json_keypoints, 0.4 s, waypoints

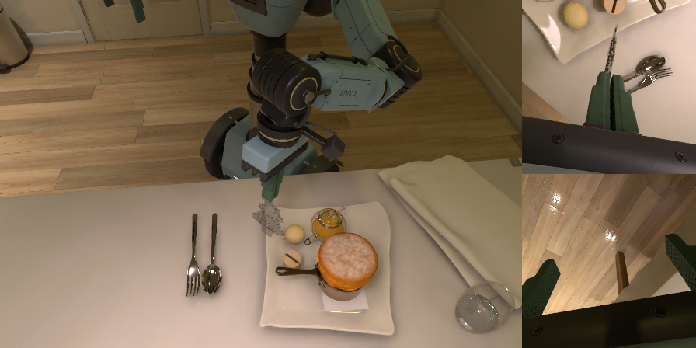R 400 -105 284, 0 0 -100, 0 100 0, 110. L 534 445 183, 16 0 -99, 99 2 16, 2. Camera 825 687 684, -47 -43 -77, -65 76 -2
{"right": {"points": [399.5, -104.5, 403.8, 399.6, -169.6, 283.8, 399.6, -39.6, 283.7]}, "left": {"points": [514.8, 444.9, 301.0, 544.9, 444.8, 184.3, 523.3, 444.5, 180.8]}}

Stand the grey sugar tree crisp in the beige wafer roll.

{"right": {"points": [399.5, -104.8, 403.5, 399.5, -169.7, 283.5, 399.6, -39.7, 283.5]}, "left": {"points": [546.5, 485.9, 293.1, 561.0, 486.3, 173.3, 535.9, 486.6, 172.9]}}
